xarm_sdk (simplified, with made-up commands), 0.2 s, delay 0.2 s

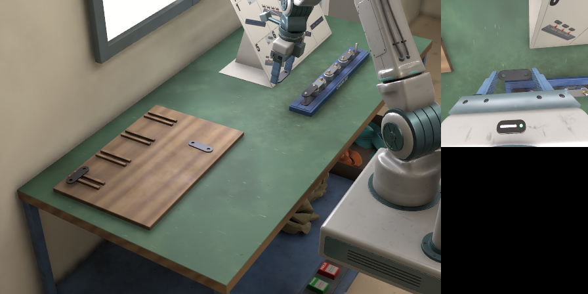R 529 -285 92, 17 1 -98, 1 -100 -1, 74. Base. Camera -254 1257 1058, 44 -69 -58, -85 -53 -2
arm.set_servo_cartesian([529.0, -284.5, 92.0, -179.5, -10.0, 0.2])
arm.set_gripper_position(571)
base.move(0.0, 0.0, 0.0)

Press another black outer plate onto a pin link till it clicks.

arm.set_servo_cartesian([472.1, -367.5, 88.7, -179.5, -10.0, -0.3])
arm.set_gripper_position(493)
base.move(0.1, 0.0, 0.0)
